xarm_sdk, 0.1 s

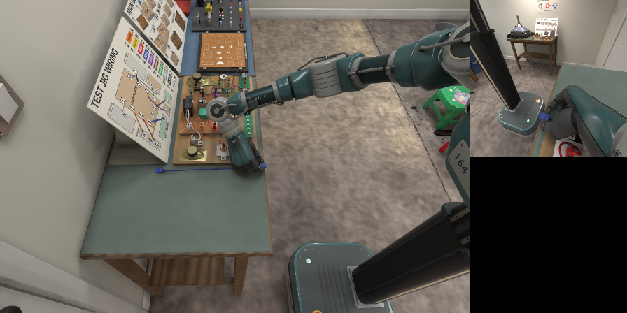R 379 -276 794, -61 1 -80, 0 100 0, 4, tips 17 33 124, 16 60 125, 6 44 70, -10 40 61, -21 40 55. Base. Camera 484 217 1550, -3 -57 -82, -100 2 1
arm.set_servo_cartesian([379.1, -275.6, 793.6, 179.8, -37.3, 179.9])
arm.set_gripper_position(39)
arm.move_thumb(16.7, 32.8, 124.1)
arm.move_index(15.8, 60.2, 125.1)
arm.move_middle(5.9, 44.3, 69.9)
arm.move_ring(-9.7, 40.5, 61.0)
arm.move_little(-21.3, 39.7, 55.3)
base.move(0.0, 0.0, 0.0)

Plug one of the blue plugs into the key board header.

arm.set_servo_cartesian([379.2, -275.5, 793.4, 179.7, -37.3, 180.0])
arm.set_gripper_position(0)
arm.move_thumb(14.8, 36.9, 123.0)
arm.move_index(16.3, 56.1, 123.9)
arm.move_middle(5.9, 44.3, 67.9)
arm.move_ring(-9.7, 41.0, 59.8)
arm.move_little(-21.3, 40.6, 53.8)
base.move(0.0, -0.2, 0.0)
